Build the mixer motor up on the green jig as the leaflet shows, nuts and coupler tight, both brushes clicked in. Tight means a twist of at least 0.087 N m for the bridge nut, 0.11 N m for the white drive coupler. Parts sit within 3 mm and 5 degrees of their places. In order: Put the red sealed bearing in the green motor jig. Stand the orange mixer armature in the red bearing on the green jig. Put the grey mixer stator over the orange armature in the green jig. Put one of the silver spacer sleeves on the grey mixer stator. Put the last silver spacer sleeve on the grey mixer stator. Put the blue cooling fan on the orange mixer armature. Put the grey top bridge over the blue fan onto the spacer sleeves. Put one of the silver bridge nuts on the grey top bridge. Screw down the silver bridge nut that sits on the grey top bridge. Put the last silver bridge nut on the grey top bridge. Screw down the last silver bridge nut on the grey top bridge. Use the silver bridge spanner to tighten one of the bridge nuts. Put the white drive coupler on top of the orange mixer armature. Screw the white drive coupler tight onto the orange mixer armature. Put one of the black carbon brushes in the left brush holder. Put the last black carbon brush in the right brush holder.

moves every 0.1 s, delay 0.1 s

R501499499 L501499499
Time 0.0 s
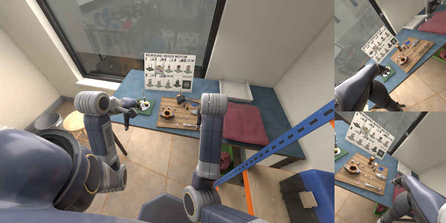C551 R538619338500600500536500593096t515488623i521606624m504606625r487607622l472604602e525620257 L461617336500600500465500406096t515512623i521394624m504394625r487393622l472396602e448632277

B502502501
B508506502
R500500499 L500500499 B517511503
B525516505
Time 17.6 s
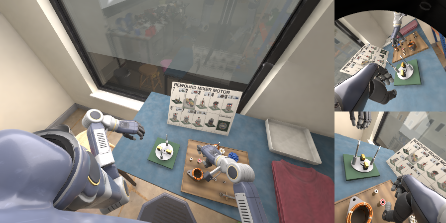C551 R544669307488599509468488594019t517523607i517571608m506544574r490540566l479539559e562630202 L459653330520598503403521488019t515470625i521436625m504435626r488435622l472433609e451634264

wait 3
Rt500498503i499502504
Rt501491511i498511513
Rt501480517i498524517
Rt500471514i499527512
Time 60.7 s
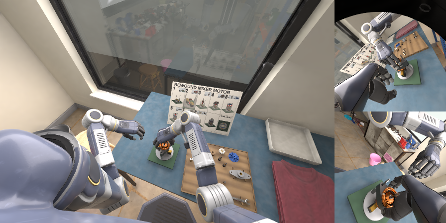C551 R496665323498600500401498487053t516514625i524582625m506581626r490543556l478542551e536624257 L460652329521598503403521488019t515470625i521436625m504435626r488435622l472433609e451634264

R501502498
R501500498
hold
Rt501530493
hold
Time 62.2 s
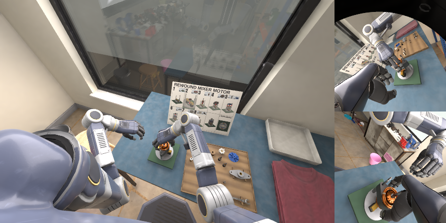C551 R496667324498600500401498487070t515505625i524591626m506590626r490541559l478540553e536624257 L460652329521598503403521488019t515470625i521436625m504435626r488435622l472433609e451634264

R500498498r500500504l500500502
R500493498t500501500r500500502l500500502
R501488499r500500502e495498502
R501486499m500499499r500500502
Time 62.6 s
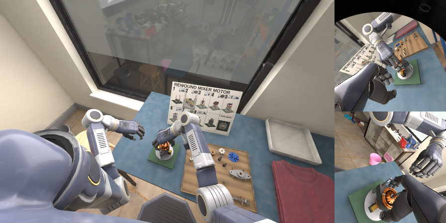C551 R496666323498600500401498487070t515504625i524589626m506590626r490541564l478540556e536624256 L460652329521598503403521488019t515470625i521436625m504435626r488435622l472433609e451634264

R500485499r500500502l500500502
R500481498
R500475499
R501468499500501500500l501500501
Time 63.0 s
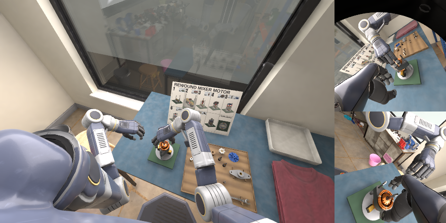C551 R496659323498600501401498487069t515505625i524589626m506589625r490541566l478540559e535623257 L460652329521598503403521488019t515470625i521436625m504435626r488435622l472433609e451634264

R503464498500503500500
R511469495499509500500
R519478492499515500500
R527493489500517500500
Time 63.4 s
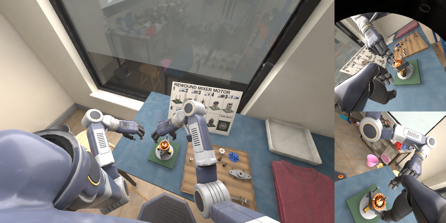C551 R498644323498600501400498494069t515505625i524589626m506589625r490541566l479539560e534622259 L460652329521598503403521488019t515470625i521436625m504435626r488435622l472433609e451634264

R530505488500517499500
R531513489500518499500
R530516490500518500500
R529518490500517500500
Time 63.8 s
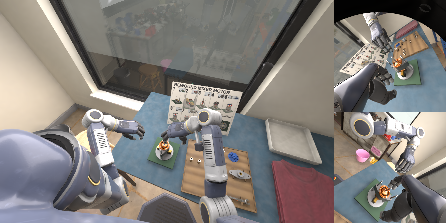C551 R510645318499600501402499521069t515505625i524589626m506589625r490541566l479540560e539628248 L460652330521598503403521488019t515470625i521436625m504435626r488435622l472433609e451634264

R527518490500517499500
R527520490499518499500
R526521490499517500500
R523521491500516500500
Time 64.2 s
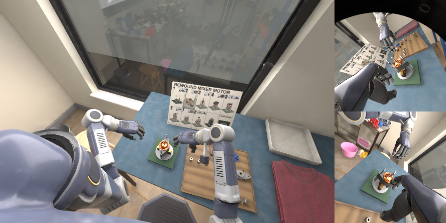C551 R522654314500600500412500547069t515505625i524589626m506589625r490541566l479540560e544633235 L459652330521598503403521488019t515470625i521436625m504435626r488435622l472433609e451634264

R520521493501515500500
R516519494500513500500
R513517495500511499500
R508517496500508499500
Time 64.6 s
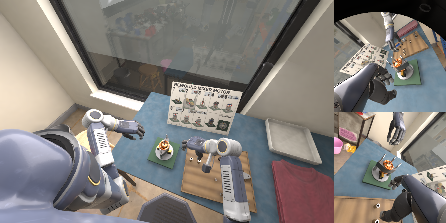C551 R531663311499600500425499566069t515505625i524589626m506589625r490541566l479540560e549634224 L459652330521598503403521488019t515470625i521436625m504435626r488435622l472433609e451634264

R504515498500505500500
R502511499
R501508499
R500504499
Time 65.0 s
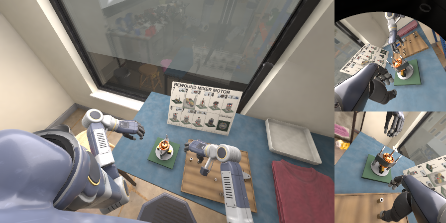C551 R534670311500600500431500572069t515505625i524589626m506589625r490541566l479540560e550634219 L459652330520598503403521488019t515470625i521436625m504435626r488435622l472433609e451634264

hold
hold
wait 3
R500500500
hold
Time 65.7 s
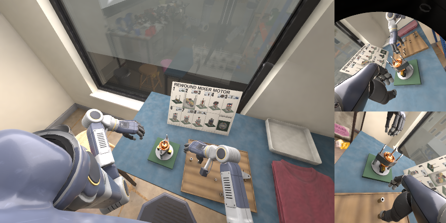C551 R534671311500600500431500572069t515505625i524589626m506589625r490541566l479540560e551634219 L459652330520598503403521488019t515470625i521436625m504435626r488435622l472433609e451634264

hold
hold
R499506499t500507500i500493500m500492500
R499513498t500510500i500489500m500488500
R499516498t500510500i500489500m500488500
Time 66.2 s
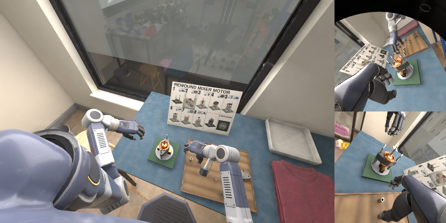C551 R533672311500600500431500572067t515506625i524588626m506587625r490541566l479540560e551634219 L459652330520598503403521488019t515470625i521436625m504435626r488435622l472433609e451634264

R499516498t500510500i500488500m500488500
R499513498t500509500i500489500m500493500
R500511498t500509500i500494500m500495500
R501509499t500501500
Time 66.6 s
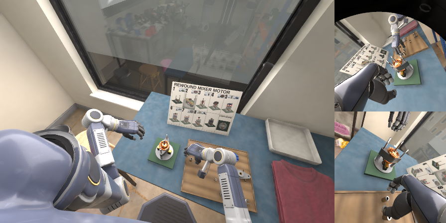C551 R533679310500600500431500572039t515518625i524573626m506572625r490541566l479540560e551634218 L459652330520598503403521488019t515470625i521436625m504435626r488435622l472433609e451634264

R501507499t500510497i499493498m500492498r500500498l500500498
Rt500503499i500497499m500499500r500499500l500499500
Rt500512498i499494499m500496499r500500498l500500498
Rt499498501i501503501m500502501r500500501l500500501
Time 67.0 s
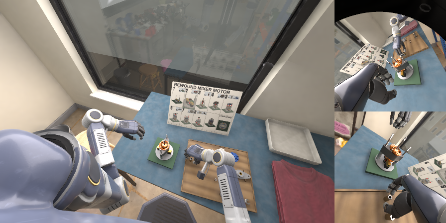C551 R533682310500600500431500572024t516527623i523566624m506566624r490540565l479539559e551634217 L459652330520598503403521488019t515470625i521436625m504435626r488435622l472433609e451634264

Rt500502500i500499500m500498500r500501500
Rt500499501i501499501m500498501r500500501
R500500499t500503500i500496500m500496500
Rt500503501m500496501
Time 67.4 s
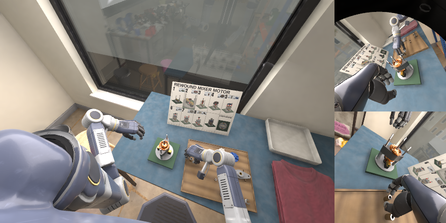C551 R533682310500600500431500572022t515529624i524566625m506566625r490541566l479539559e551634217 L459652330520598503403521488019t515470625i521436625m504435626r488435622l472433609e451634264

Rt500503500i500495500m500495500
Rt500503500i500496500m500495500
Rt500504500i500496500m500494500
Ri500495500m500495500
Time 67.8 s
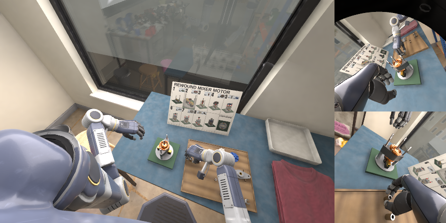C551 R533682310500600500431500572014t515532624i524561625m506561625r490540566l479539560e551634217 L459652330520598503403521488019t515470625i521436625m504435626r488435622l472433609e451634264

Rt500504500i500495500m500495500
R500499499t500499500i500495500m500499500
R500495499i500495500
R500491499t500504499i500499500m500498499
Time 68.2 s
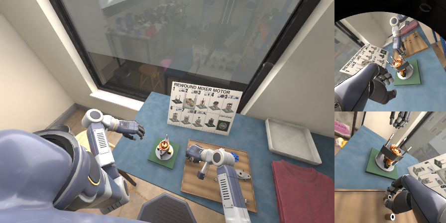C551 R533682310500600500431500572007t515534625i524556626m506557626r490540566l479539560e551634217 L459652330520598503403521488019t515470625i521436625m504435626r488435622l472433609e451634264

R501490499t501510498i499498499m500495498r500500498l500500499
R501490499i499500499r500500497l500500497
R501489499i499497498
R500487499t500508497i499496498r500500497
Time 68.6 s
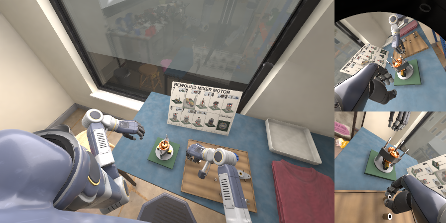C551 R533678310500600500431500572006t516535625i524556626m507556626r490540564l479539558e551634217 L459652330520598503403521488019t515470625i521436625m504435626r488435622l472433609e451634264

R495483502500499500500r500500497l501501498
R490478505500498500500m499495498l501501498
R484473510500497500500r500500497l501501498
R478469514500497500500l500500498
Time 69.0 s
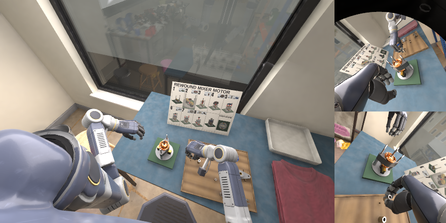C551 R531671312500600500430500571005t516536624i524555625m507556626r490540561l479540555e550634220 L459652330520598503403521488019t515470625i521436625m504435626r488435622l472433609e451634264

R473467517500496500500r500501497l500500498e483497530
R470467518500496500500
R469469520500496500500r500501498l500501498
R470471521500496500500
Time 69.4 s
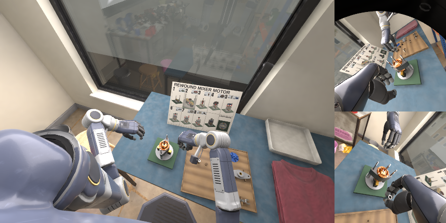C551 R520657319500600500426500567005t516536624i524555625m506556626r490541558l479540553e544633233 L459652330520598503403521488019t515470625i521436625m504435626r488435622l472433609e451634264

R470473519500496500500
R471475517500496500500r500501499
R475480516501497501500
R479486514501497501500
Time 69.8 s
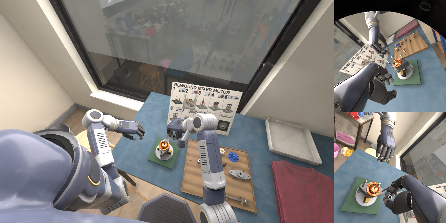C551 R506645328500600499422501562005t516536624i524555625m506556626r490542557l478541552e536628247 L460653330520598503403521488019t515470625i521436625m504435626r488435622l472433609e451634264

R486497509
R492506505
R497509502
R500508500
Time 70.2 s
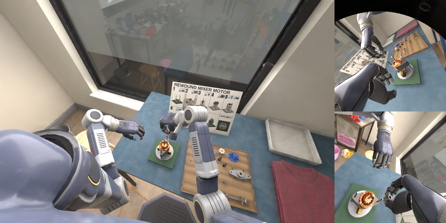C551 R500643334500600500420500560005t516536624i524555625m506556626r490542557l478541552e533625253 L460653329521598503403521488019t515470625i521436625m504435626r488435622l472433609e451634264

Rt499507498
R501501499
hold
hold
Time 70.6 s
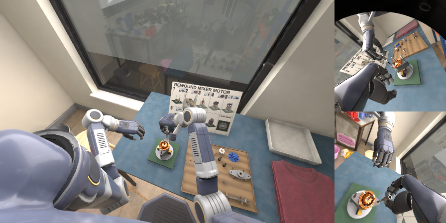C551 R499646334499600500420499560005t515536624i524555625m506556626r490542557l478541552e534625252 L460653329521598503403521488019t515470625i521436625m504435626r488435622l472433609e451634264

R501500498
R501501498502499501500
R501503498504498501500
R501504498504499501500
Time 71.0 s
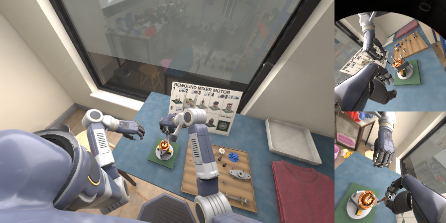C551 R499646334499600502419498559005t515535624i524555625m506556626r490542557l478541552e534626251 L460653329521598503403521488019t515470625i521436625m504435626r488435622l472433609e451634264

R500504498
hold
R500502498
hold
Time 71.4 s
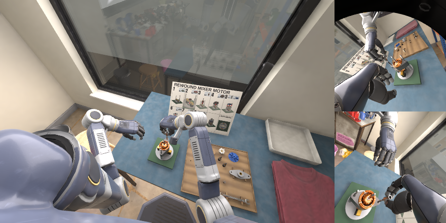C551 R499648334498600505419496559005t515535624i524555625m506556626r490542557l478541552e535627249 L460653330521598503403521488019t515470625i521436625m504435626r488435622l472433609e451634264

R500501499
R501501499
R501501499
hold
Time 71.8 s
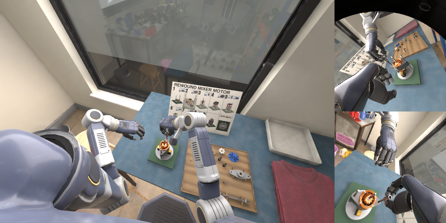C551 R499649334498600505419496558005t515535624i524555625m506556626r490542557l478541552e535627249 L460653330521598503403521488019t515470625i521436625m504435626r488435622l472433609e451634264

R500501499
R500502499
R500504498
R500505498
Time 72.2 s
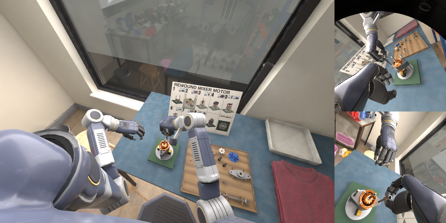C551 R499650334498600505419496559005t515535624i524555625m506556626r490542557l478541552e535627249 L460653330521598503403521488019t515470625i521436625m504435626r488435622l472433609e451634264

R500505499
R501504499
R501504498
R500505498
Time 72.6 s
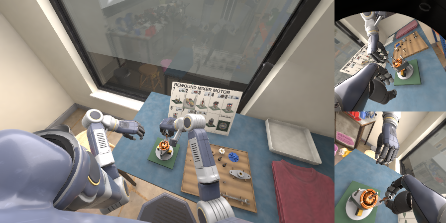C551 R499652334498600505419496559005t515535624i524555625m506556626r490542557l478541552e536628248 L460653330521598503403521488019t515470625i521436625m504435626r488435622l472433609e451634264

R500505498
R501505498
R501505499m500495497
R500505499r499501500
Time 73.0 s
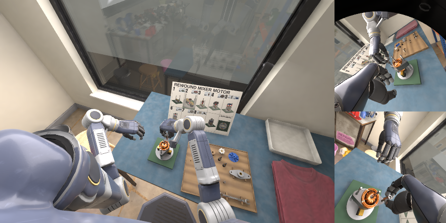C551 R499655334498600505419496558005t515535624i524555625m506556626r490542557l478541552e536628247 L460653330521598503403521488019t515470625i521436625m504435626r488435622l472433609e451634264

R500504499r499501499
R501504499t500508498l500501499
R501504499
R501504499t500509498
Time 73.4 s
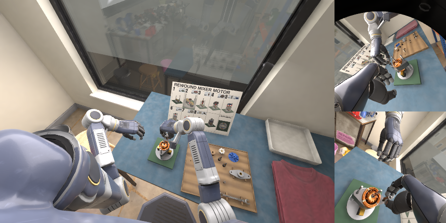C551 R499657334498600505419496558005t515535624i524555625m506555625r490543556l478542551e536628247 L460653330521598503403521488019t515470625i521436625m504435626r488435622l472433609e451634264

R501504499t500509497i499496499
R501504499m500495498
R500504499t500509497
R500505499e496500499
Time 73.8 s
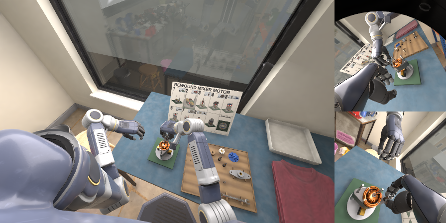C551 R499659334498600505419496559005t515536624i524555625m506556625r490543556l478542551e537629246 L460653330521598503403521488019t515470625i521436625m504435626r488435622l472433609e451634264

R501504499500500500500m500494497
R500499499t500510497i499495498
R501499499t500511497
hold
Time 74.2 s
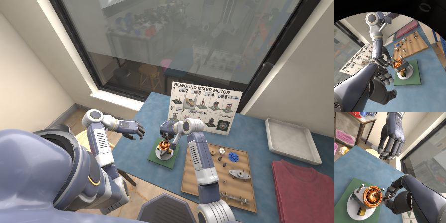C551 R499660334498600504419496559005t515535624i524555625m507555625r490543556l478542551e536628246 L460652330521598503403521488019t515470625i521436625m504435626r488435622l472433609e451634264

hold
hold
hold
Rt500510497
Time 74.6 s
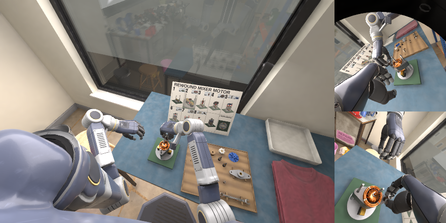C551 R499660334498600504419496559005t515536624i524555625m507556625r490543556l478542551e536628246 L460652330521598503403521488019t515470625i521436625m504435626r488435622l472433609e451634264

Rt500505499i499498500m500497499
Rt500499500i500501500m500501500
Rt500498500i500502500m500502500
Rt500497500i500503500m500503500
R500500498t500496500i500504500m500504500
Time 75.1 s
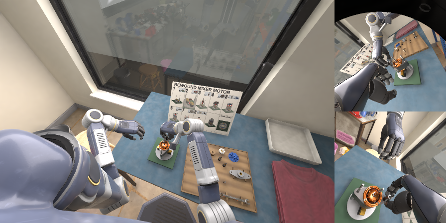C551 R499660334498600504419496559008t515534625i524557625m507557625r490543556l478542551e536628246 L460652330521598503403521488019t515470625i521436625m504435626r488435622l472433609e451634264

Rt500492500i500510500m500510500r500498502l500499502
Rt500495500i500508500m500508500r500499504
Ri500506500r501497505l501498505
R501499499t500499500r500499506l501497504
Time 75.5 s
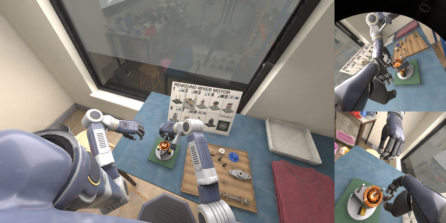C551 R499660334498600504419496559024t515527625i524565625m507566625r490541558l478541553e536628246 L460652330521598503403521488019t515470625i521436625m504435626r488435622l472433609e451634264

Rm499500500l501498505
R501496499r500500504l500499504
R500490499
R500487499r500500502
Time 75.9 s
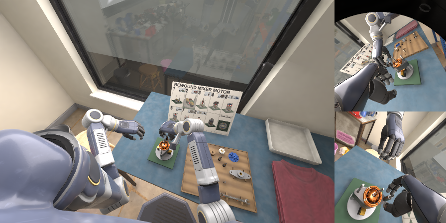C551 R499659334498600504419496559025t515527625i524566625m506567625r490540564l478539558e536628246 L460652330521598503403521488019t515470625i521436625m504435626r488435622l472433609e451634264

R501486499
R501484499r500500501
R501480498500499500500
R510481493499495500500
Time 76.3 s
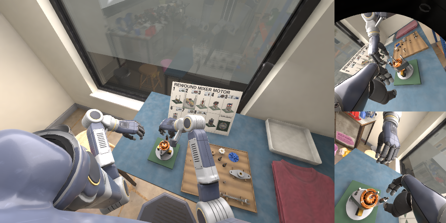C551 R499652334498600505419496558025t515527625i524566625m506567625r490540566l478539559e535628248 L460652330521598503403521488019t515470625i521436625m504435626r488435622l472433609e451634264

R524486486499491500500
R535493480499487499500
R541500476499485499500
R543506474499484500500
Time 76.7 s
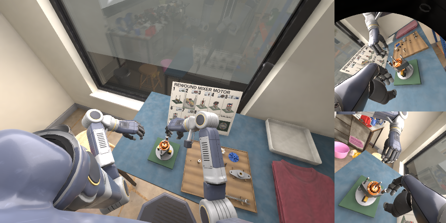C551 R510647327499600503411497545025t515527625i524566625m506567625r490540566l478539559e538628248 L460652330521598503403521488019t515470625i521436625m504435626r488435622l472433609e451634264

R543510474499483500500
R543513475498483499500
R542516476498484499500
R538519478499485499500
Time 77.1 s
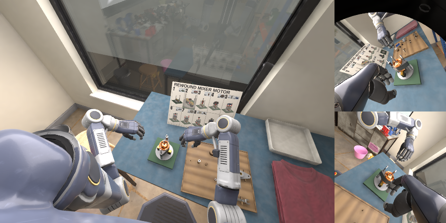C551 R529652316499600502402498522025t515527625i524566625m506567625r490540566l478539559e544630245 L459652330521598503403521488019t515470625i521436625m504435626r488435622l472433609e451634264

R532522480499486499500
R525523484499487499500
R518523488499489499500
R511522492499492499500
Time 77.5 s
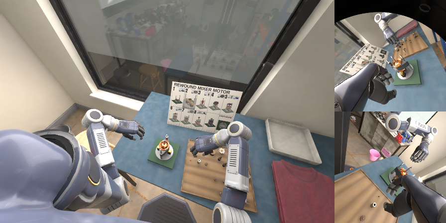C551 R542662309499600500400499501025t515527625i524566625m506567625r490540566l478539559e548631243 L459652330520598503403521488019t515470625i521436625m504435626r488435622l472433609e451634264

R505520496500494499500
R502516498
R500511498
R500505499
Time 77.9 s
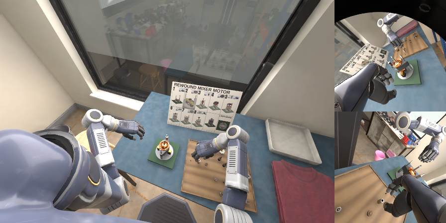C551 R544670307500600500400500494025t515527625i524566625m506567625r490540566l478539559e549631242 L459652330520598503403521488019t515470625i521436625m504435626r488435622l472433609e451634264

R500502499
R500500499
hold
Ri500501500
R500504499500499500500t500498500i500502500m500502500
